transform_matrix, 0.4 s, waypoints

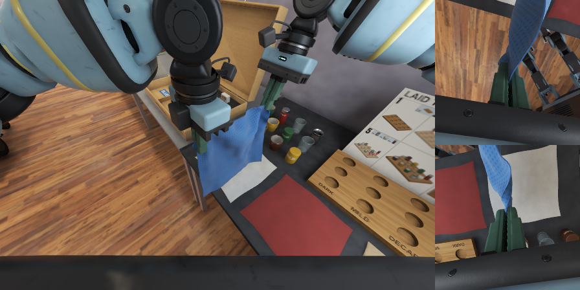R 526 -132 1102, -18 23 -96, 77 63 1, 3. L 392 37 1084, -3 4 -100, -78 -63 0, 2. Base. Head 0 49. Camera 186 0 1323, 66 0 -75, 0 -100 0
right matrix: -0.608 0.773 -0.181 0.526 0.737 0.634 0.234 -0.132 0.296 0.009 -0.955 1.102; gripper: 0.003
left matrix: 0.627 -0.779 -0.025 0.392 -0.778 -0.627 0.039 0.037 -0.046 -0.005 -0.999 1.084; gripper: 0.002
base: 0.000 0.000 0.000
head: 0.002 0.850

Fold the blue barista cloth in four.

right matrix: -0.604 0.774 -0.187 0.527 0.739 0.633 0.230 -0.131 0.297 0.001 -0.955 1.102; gripper: 0.006
left matrix: 0.627 -0.779 -0.028 0.392 -0.777 -0.628 0.040 0.037 -0.049 -0.003 -0.999 1.083; gripper: 0.000
